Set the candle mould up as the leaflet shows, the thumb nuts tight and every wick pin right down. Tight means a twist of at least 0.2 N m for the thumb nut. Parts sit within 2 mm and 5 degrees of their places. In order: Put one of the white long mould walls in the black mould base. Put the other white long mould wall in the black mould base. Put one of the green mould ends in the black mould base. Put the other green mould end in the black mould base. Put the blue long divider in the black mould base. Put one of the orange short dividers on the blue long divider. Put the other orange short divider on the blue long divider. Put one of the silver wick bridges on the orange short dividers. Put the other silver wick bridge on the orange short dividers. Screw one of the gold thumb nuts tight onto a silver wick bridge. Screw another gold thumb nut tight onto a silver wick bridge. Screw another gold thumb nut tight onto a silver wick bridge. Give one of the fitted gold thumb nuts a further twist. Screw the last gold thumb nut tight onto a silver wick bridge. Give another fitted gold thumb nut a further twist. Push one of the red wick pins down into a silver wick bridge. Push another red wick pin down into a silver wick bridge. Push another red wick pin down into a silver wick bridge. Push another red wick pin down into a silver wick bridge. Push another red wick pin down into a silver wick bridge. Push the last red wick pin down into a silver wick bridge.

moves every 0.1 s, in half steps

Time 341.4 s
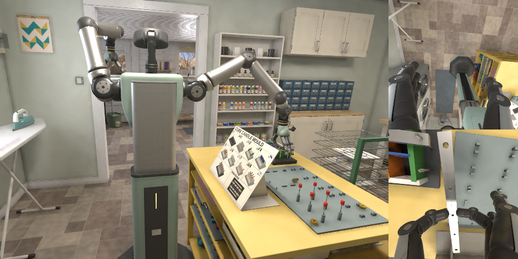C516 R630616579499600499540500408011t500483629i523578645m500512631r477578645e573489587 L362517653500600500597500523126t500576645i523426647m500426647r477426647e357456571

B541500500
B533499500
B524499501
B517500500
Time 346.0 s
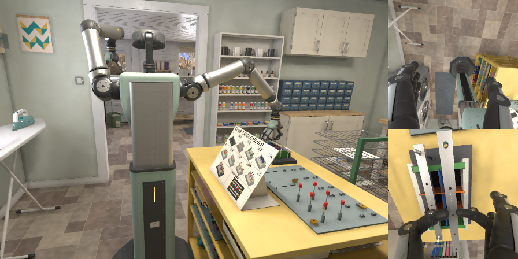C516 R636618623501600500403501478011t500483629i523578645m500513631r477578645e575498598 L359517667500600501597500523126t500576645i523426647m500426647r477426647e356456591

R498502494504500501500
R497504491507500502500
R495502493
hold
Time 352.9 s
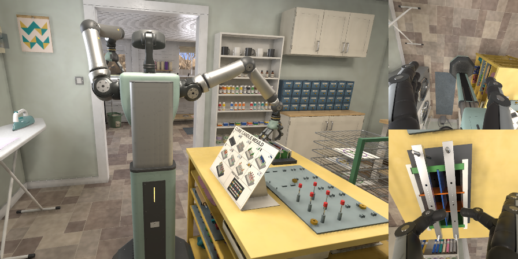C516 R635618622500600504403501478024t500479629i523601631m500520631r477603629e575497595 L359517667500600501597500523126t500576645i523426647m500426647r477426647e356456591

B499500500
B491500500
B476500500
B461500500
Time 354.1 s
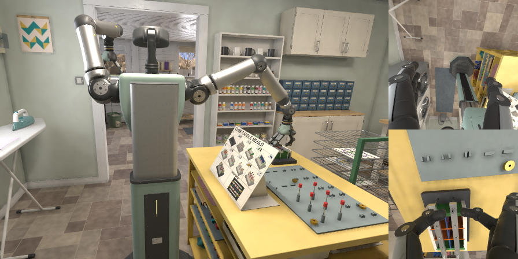C516 R642617592500600504402501478024t500479629i523601631m500520631r477603629e581495563 L365518638500600500597500523126t500576645i523426647m500426647r477426647e361456559

hold
hold
hold
hold
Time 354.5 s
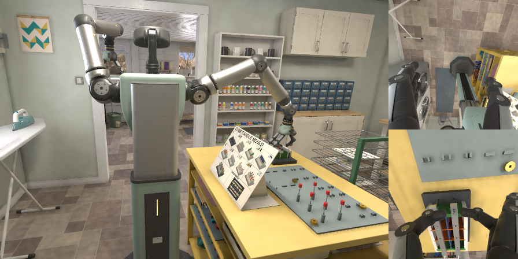C516 R643617590500600504402501478024t500479629i523601631m500520631r477603629e581495563 L366516635500600501597500523126t500576645i523426647m500426647r477426647e360456557

hold
hold
hold
R498500494t500498502i500501499m500501501
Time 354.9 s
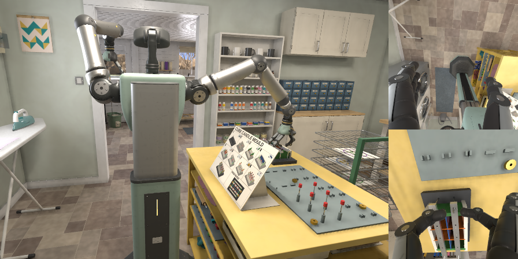C516 R643618592500600504402501478024t500479629i523601631m500520631r477603629e581495563 L366517637500600500597500523126t500576645i523426647m500426647r477426647e361456558

Rt500488511i500495504m500511510
Rt500471518i500488509m500531517
Rt500454515i500482511m500546514
Rt500457507i500485509m500542506
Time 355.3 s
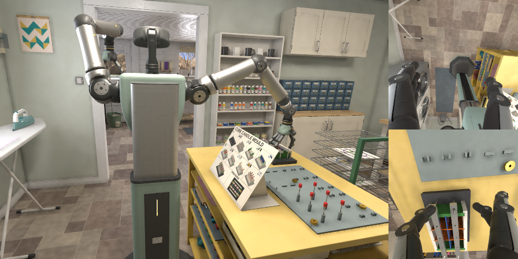C516 R642617591500600504402501478090t500447647i523584643m500555648r477603629e581495563 L366517636500600501597500523126t500576645i523426647m500426647r477426647e360456558

Rt500473501i500491504
Rt500484497i500498500m500512498
Rt500493498
Ri500504497
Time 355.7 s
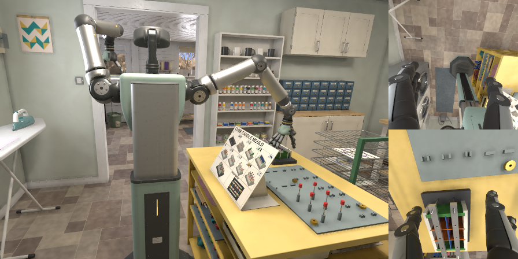C516 R642618591500600504402501478126t500426645i523574648m500573647r477603629e581495563 L366517637500600501597500523126t500576645i523426647m500426647r477426647e361456558

R493500486500498500500t500506499i500497498m500497500
R481506466500494500500t500510500i500494498m500493500
R467512444500490500500t500512500i500490498m500490500
R447518424497486499500t500510500i500492498m500489500 L498502494
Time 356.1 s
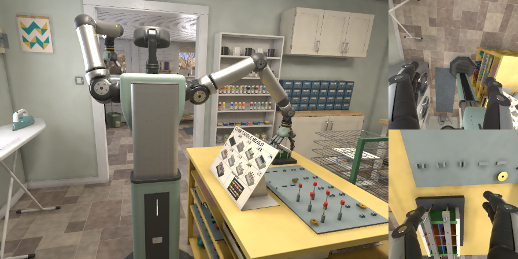C516 R637620583500600504404501473111t500436645i523565647m500565647r477603629e580493560 L366517637500600501597500523126t500576645i523426647m500426647r477426647e360456558

R425522417497482499500t500508500i500492499m500489500
R405524426497478499500t500506500i500492500m500489500
R397526444496478499500t500505500i500490500m500489500
R393526464496482501500t500505500i500489500m500489500
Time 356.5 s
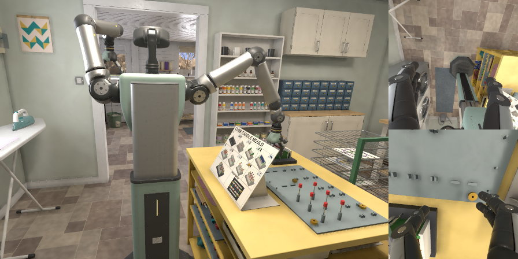C516 R617625569501600501409501458091t500443646i523555647m500552647r477603629e576486557 L366517636500600501597500523126t500576645i523426647m500426647r477426647e361456558

R411520483498486501500t500506500i500489500m500489500
R437512491498490501500t500507499i500489500m500489500
R462506495498494501500t500508499i500489500m500489500
Rt500508500i500488500m500488500
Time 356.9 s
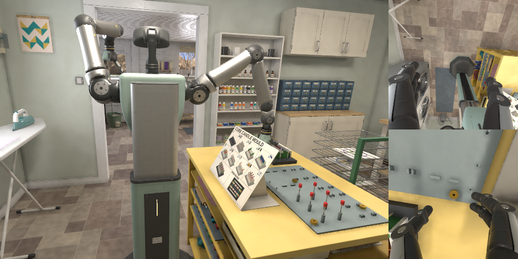C516 R605627568500600500412500452072t500450645i523542647m500539647r477603629e575483558 L366517637500600501597500523126t500576645i523426647m500426647r477426647e361456558

R495502498t500508500i500488500m500488500
Rt500509500i500488500m500488500
Rt500509500i500489500m500495500
Rt500509500i500495500m500495500
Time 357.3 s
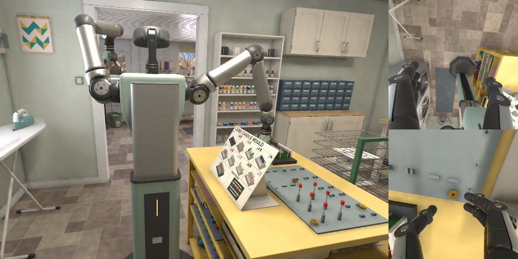C516 R605628568500600500412500452052t500459645i523529647m500528647r477603629e575483558 L366517637500600501597500523126t500576645i523426647m500426647r477426647e361456558

Rt500510500i500495500
Rt500512500
Rt500502499i500497499m500497499
Rt500507498i500493498m500493498r500498502
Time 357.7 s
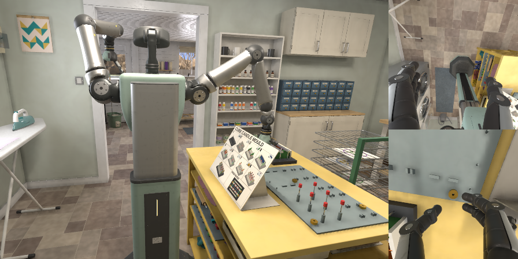C516 R605628568500600500412500452040t500467645i523525647m500525647r477603629e575483558 L366517637500600501597500523126t500576645i523426647m500426647r477426647e361456558

Rt500502500i500500499m500500499r500499500
Rt500505500i500501500m500502500
Rt500501501i500502501m500502501r500501499
Rt500506498i500496499m500495499r500501499
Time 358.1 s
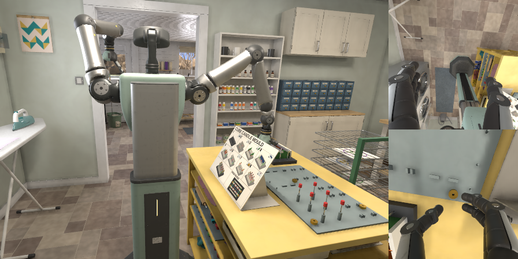C516 R605628568500600500412500452036t500471645i523525646m500525646r477599632e575483558 L366517637500600501597500523126t500576645i523426647m500426647r477426647e361456558

Rt500502500i500501500m500501500r500504497
Rr500504496
Ri500503501r500504497
Rm500502501
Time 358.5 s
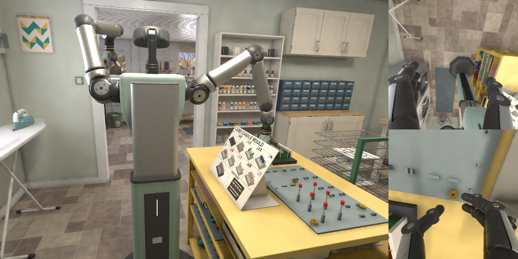C516 R605628568500600500412500452035t500473645i523525646m500525646r477603629e575483558 L366517637500600501597500523126t500576645i523426647m500426647r477426647e361456558

hold
R498502494
hold
R499502496
hold
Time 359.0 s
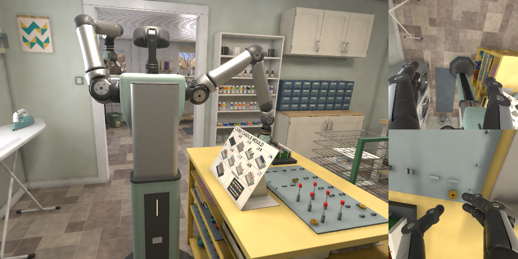C516 R605628568500600500412500452035t500473645i523525646m500526647r477601630e575484558 L366517637500600501597500523126t500576645i523426647m500426647r477426647e361456558

hold
R501522496501500502500
R500544494
R499554496501498502500
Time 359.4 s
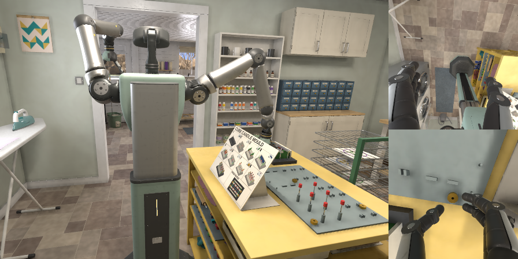C516 R605634567499600500412499452035t500473645i523525646m500526647r477601630e577488559 L366517637500600501597500523126t500576645i523426647m500426647r477426647e361456558

R499550496
R499540496
R497528497
R497514497
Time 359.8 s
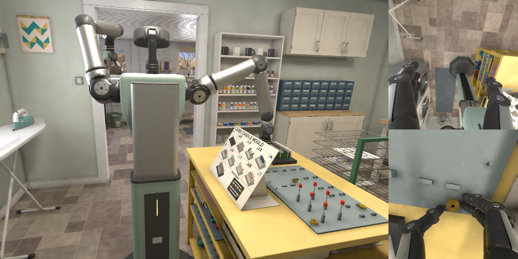C516 R605642567499600500412499452035t500473645i523526646m500526647r477601630e582495561 L366517637500600501597500523126t500576645i523426647m500426647r477426647e361456558

R499504496
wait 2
Rt500501500i500499500m500498500
Rt500505500i500495500m500495500
Rt500508500i500492500m500491500
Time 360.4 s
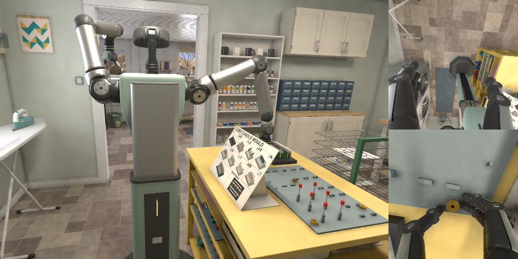C516 R605642567499600500412499452034t500473645i523524646m500525647r477601630e582496561 L366517637500600501597500523126t500576645i523426647m500426647r477426647e361456558

Rt500511500i500489500m500488500
Rt500502499i500498499m500496499r500501499
Rt500506498i500495499m500492498r500499501
Rt500510496i500493497m500490496r500495504
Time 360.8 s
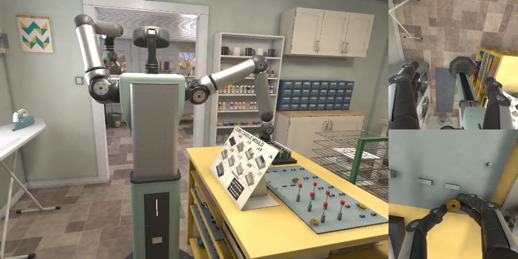C516 R605642567499600500412499452022t500480644i523517646m500520647r477601631e582496561 L366517637500600501597500523126t500576645i523426647m500426647r477426647e361456558

Rt500511497i500492498r500493506
R499498498r500493506
R499486496t500506498i500496499m500492498r500494505
R499474496t500504499i500498500m500494499r500494504
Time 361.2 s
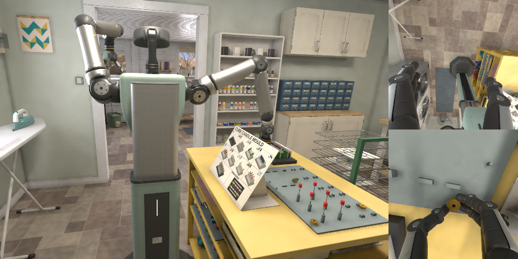C516 R605641567499600500412499452017t500484644i523514645m500518646r477594637e581495561 L366517637500600501597500523126t500576645i523426647m500426647r477426647e361456558

R499462496
R497458497r500497502
R499460496t500505498i500497499m500493498
R499472496
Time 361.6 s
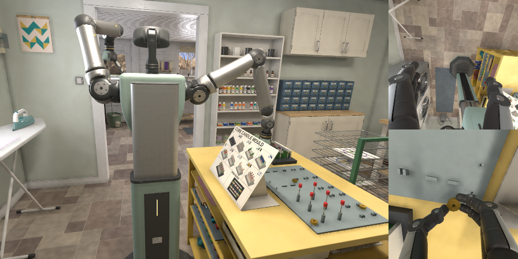C516 R605633567499600500412499452017t500483644i523514646m500518647r477586642e577488559 L366517637500600501597500523126t500576645i523426647m500426647r477426647e361456558

R499486496
hold
hold
hold
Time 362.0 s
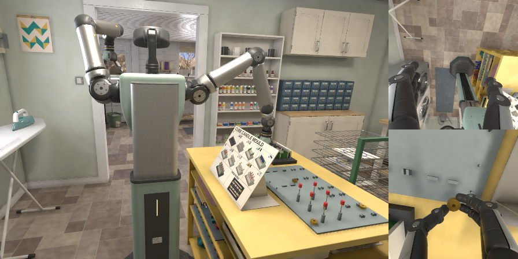C516 R605631567499600500412499452017t500483644i523514646m500518647r477586642e576486559 L366517637500600501597500523126t500576645i523426647m500426647r477426647e361456558

R503478501500492500500
R511458507500480500500
R522456513500462500500
R529466521500446500500
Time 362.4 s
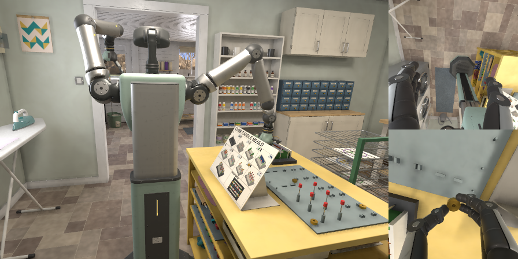C516 R608624569499600500421499439017t500483644i523514646m500518647r477586642e573482560 L366517637500600501597500523126t500576645i523426647m500426647r477426647e361456558

R538474529502434499500
R544480533503426501500t500507498i500495499m500492498
R548480533501418502500t500508497i500494498m500491497
R549478535500414500500t500509497m500490497
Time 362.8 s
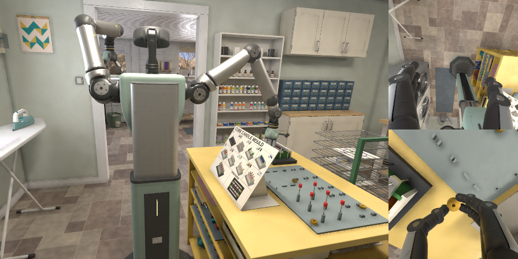C516 R617619577498600500464499407017t500483644i523513646m500518647r477587642e573482567 L366517637500600501597500523126t500576645i523426647m500426647r477426647e361456558

R550476539502410499500
R550478537502410499500
R552478537502410499500
R550478537502414499500
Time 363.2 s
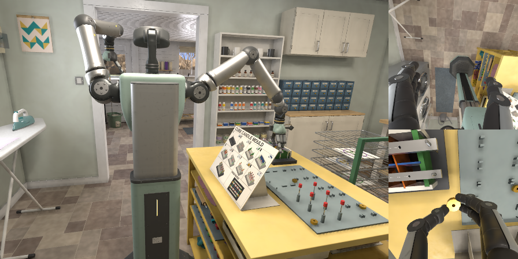C516 R629614586498600500531500405016t500483644i523513646m500518647r477587642e573484576 L366517637500600501597500523126t500576645i523426647m500426647r477426647e361456558

R544480533502422499500
R540484528502430499500
R532494523502444499500
R526504518501452497500
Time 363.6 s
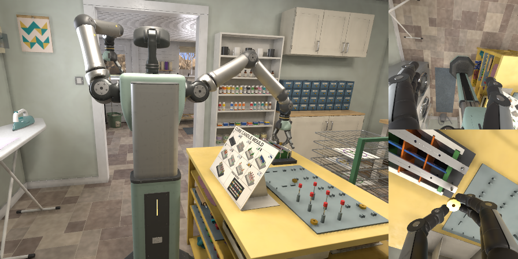C516 R638611593498600500574501433016t500483644i523513646m500518647r477587642e574489582 L366517637500600501597500523126t500576645i523426647m500426647r477426647e360456558

R517518511501468497500
R508526504500482500500
R502518499
hold
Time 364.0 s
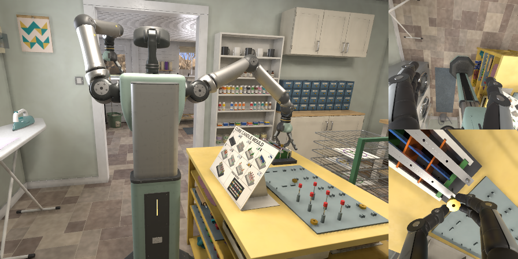C516 R641616595498600500584501446016t500483644i523513646m500518647r477587642e576494584 L366517637500600501597500523126t500576645i523426647m500426647r477426647e360456558

hold
hold
hold
hold
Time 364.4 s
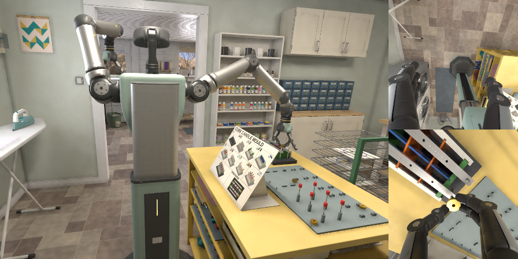C516 R641615595499600500584501446016t500483644i523513646m500518647r477587642e576494584 L366517637500600501597500523126t500576645i523426647m500426647r477426647e360456558

hold
R496504499
R493508498501498497500
R493506498
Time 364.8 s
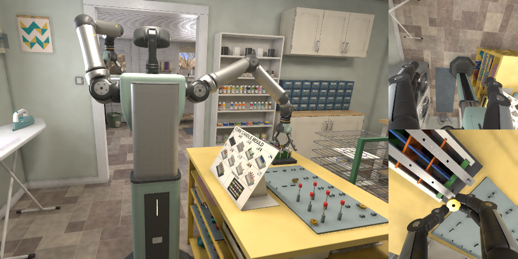C516 R640617595500600500584501446016t500483644i523513646m500518647r477587642e576494585 L366517637500600501597500523126t500576645i523426647m500426647r477426647e360456558

hold
R497500497
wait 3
R499504496
R497510497
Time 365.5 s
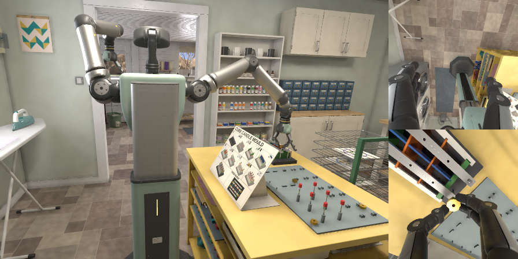C516 R640617595500600500584500446016t500483644i523513646m500518647r477587642e576494585 L366517637500600501597500523126t500576645i523426647m500426647r477426647e360456558

R497512499
R499510498
R499504496
hold
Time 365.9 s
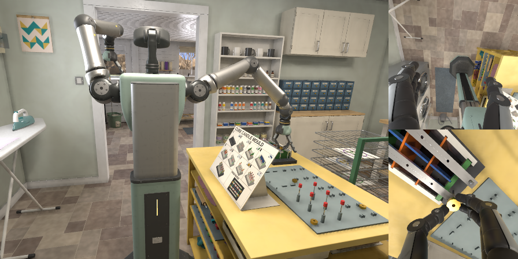C516 R640620595499600500584501446016t500483644i523513646m500518647r477587642e577496585 L366517637500600501597500523126t500576645i523426647m500426647r477426647e360456558

hold
hold
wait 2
R499504496
R499510496
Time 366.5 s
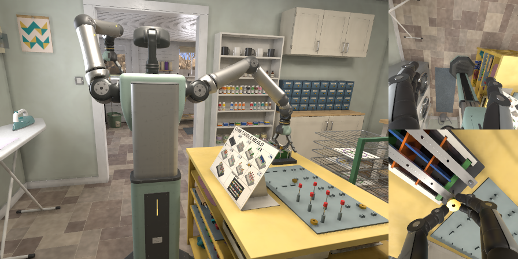C516 R640620595500600500584501446016t500483644i523513646m500518647r477587642e577496585 L366517637500600501597500523126t500576645i523426647m500426647r477426647e360456558

R497510497
R497508497
hold
R499502496498506501500
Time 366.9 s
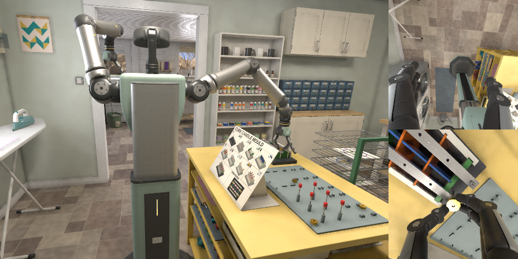C516 R640621595500600500584500446016t500483644i523513646m500517647r477587642e577497585 L366517637500600501597500523126t500576645i523426647m500426647r477426647e360456558

R497500499500542500500
R494498502500578500500
R495498504502596499500
R496500506502598499500
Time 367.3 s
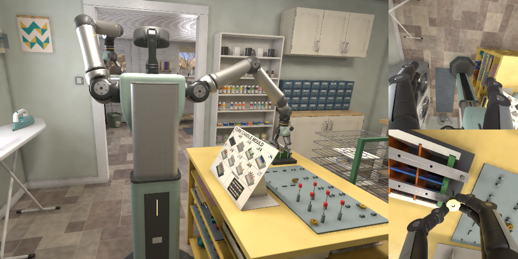C516 R640621596500600500549500413016t500483644i523513645m500517647r477587642e578496581 L366517637500600501597500523126t500576645i523426647m500426647r477426647e360456558

R498500505500598500500
R499500504500600500500
R501500504500598500500
R501500504500590500500
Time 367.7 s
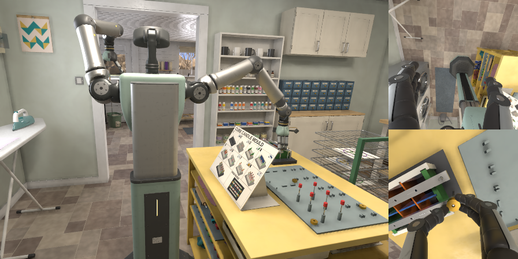C516 R640621598500600500478500402016t500483644i523513645m500517647r477587642e580496575 L366517637500600501597500523126t500576645i523426647m500426647r477426647e361456558

R501500502500558500500
hold
hold
hold
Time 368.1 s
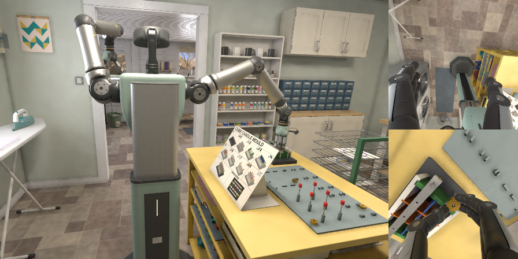C516 R640621598499600500454500411016t500483644i523513645m500517647r477587642e581497573 L366517637500600501597500523126t500576645i523426647m500426647r477426647e361456558

R504498499502540499500
R506498500502582499500
R509498501500600500500
R508498499500600500500
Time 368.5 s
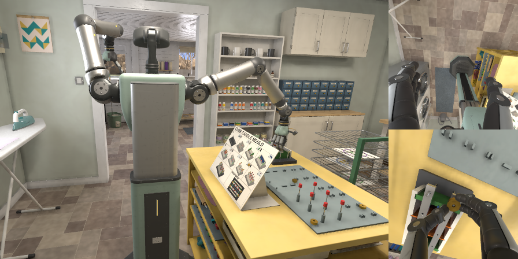C516 R641621599499600500418500442016t500484644i523513646m500518647r477587642e582499569 L366517637500600501597500523126t500576645i523426647m500426647r477426647e361456558

R508498499500600500500
R508498497499600498500
R507498495499602498500
R506498494500592500500
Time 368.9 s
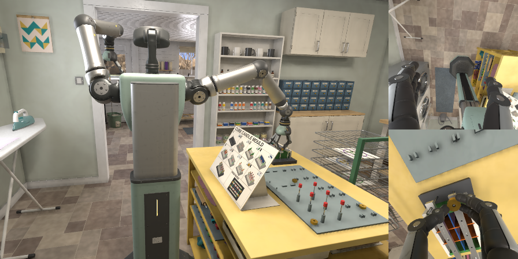C516 R642621599499600500401499512016t500484644i523513646m500518647r477587642e584502564 L366517637500600501597500523126t500576645i523426647m500426647r477426647e361456558

R504498494500560500500
hold
R501498496499504498500m500489496
hold
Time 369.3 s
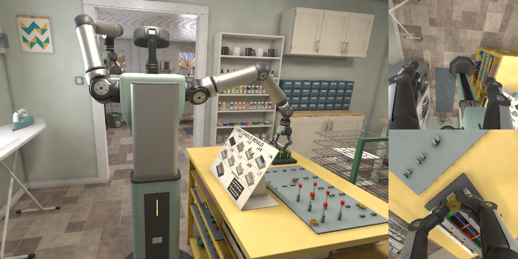C516 R643621599499600500408499538016t500484644i523513646m500518647r477587642e585504562 L366517637500600501597500523126t500576645i523426647m500426647r477426647e361456558

hold
R502498493502540499500
R503498490502582499500
R505498490499598498500
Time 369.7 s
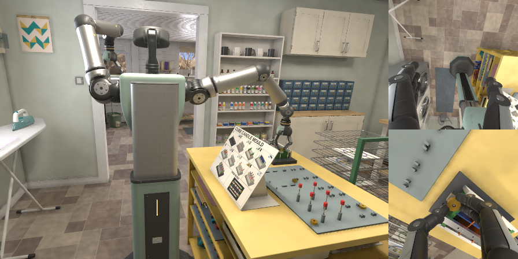C516 R643621598499600501423499563016t500484644i523513646m500518647r477587642e586506560 L366517637500600501597500523126t500576645i523426647m500426647r477426647e361456558

R502498489499600498500
R502498489500598500500
R500498489500598500500
R498498488500598500500
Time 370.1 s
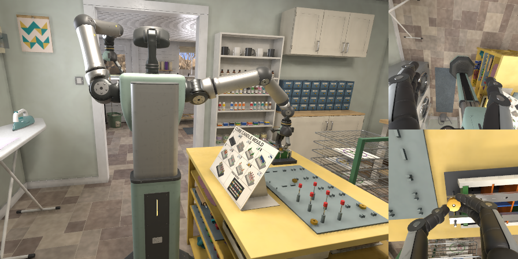C516 R644621597499600500486499599016t500484644i523513646m500518647r477587642e587510555 L366517637500600501597500523126t500576645i523426647m500426647r477426647e360456558

R498498488500592500500
R499498492500560500500
hold
hold
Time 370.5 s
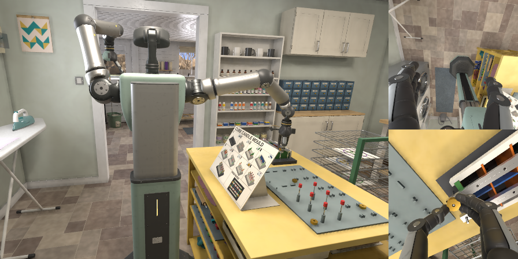C516 R643621596499600501530500595016t500484644i523513646m500518647r477587642e588513553 L366517637500600501597500523126t500576645i523426647m500426647r477426647e360456558

hold
R497498492499540498500
R495500491499582498500e508538505
R495500491502596499500
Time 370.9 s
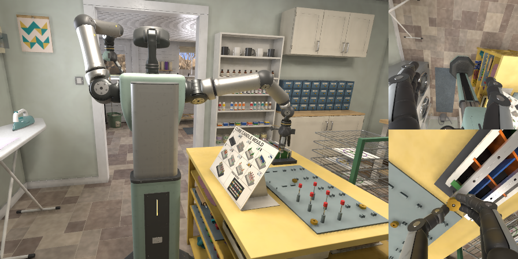C516 R643621595500600500557500582016t500484644i523513646m500517646r477587642e588515550 L366517637500600501597500523126t500576645i523426647m500426647r477426647e360456558

R493498492502596499500
R491498493500600500500
R492500495500598500500
R492498496500598500500
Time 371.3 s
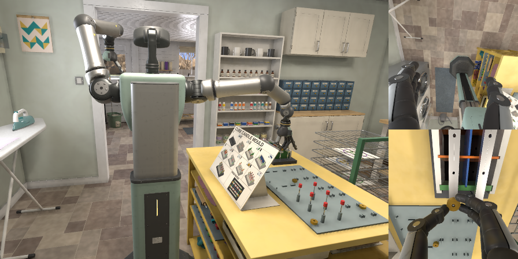C516 R642621595500600501597500523016t500483644i523513645m500517646r477587642e589520546 L366517637500600501597500523126t500576645i523426647m500426647r477426647e360456558

R492498496499592498500
R494500496499558498500
R497498497500522500500
hold
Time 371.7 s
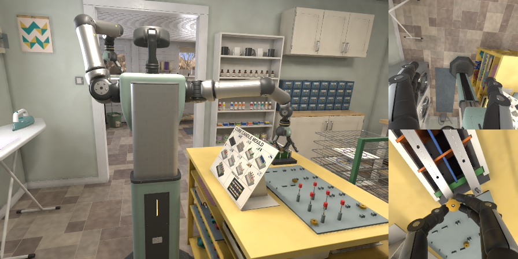C516 R641621595500600500598500479016t500483644i523512645m500517646r477587642e589523545 L366517637500600501597500523126t500576645i523426647m500426647r477426647e360456558

hold
R497500497502496499500t500508497i500497499m500493498
Rt500503499i500499499m500498499r500501500
R497498497500496500500t500499500i500501500m500501500
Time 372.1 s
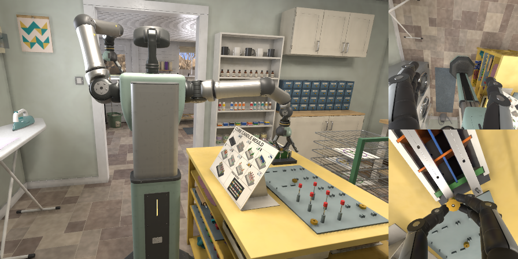C516 R641621595500600500598500479017t500483644i523513646m500517647r477587641e589523544 L366517637500600501597500523126t500576645i523426647m500426647r477426647e360456558

R499498496500488500500
R503498497500450500500t500499500i500501500
R508496497500410500500t500499500i500501500m500501500
R508496497500390500500t500498500i500503500m500503500
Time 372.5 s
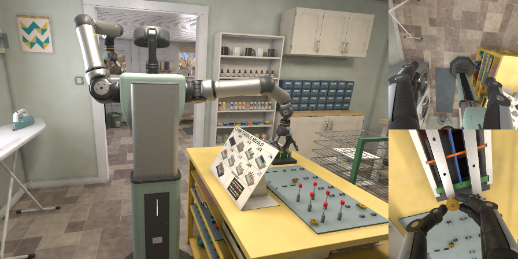C516 R642621595500600500599500515021t500479645i523514646m500518647r477587641e589520546 L366517637500600501597500523126t500576645i523426647m500426647r477426647e360456558

R506498500500388500500t500494500i500509501m500507500r500505497
R503500503500386500500t500492500i500509501m500506500r500510493
R501500502500388500500t500495500i500508501r500510493
R499498503500386500500r500510492
